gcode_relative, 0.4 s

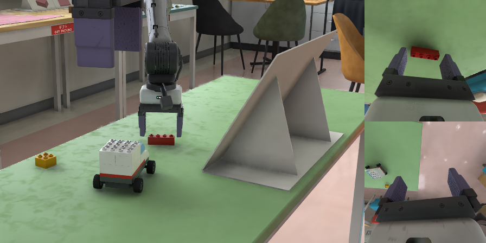R 400 -381 1043, 0 0 -100, 0 -100 0, 94. L 301 273 735, 0 0 -100, -99 -16 0, 76. Base. Camera 602 -986 1151, -19 94 -29, 98 20 2

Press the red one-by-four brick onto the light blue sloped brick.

T2 G91 G1 X1.0 Y-0.2 Z-2.1
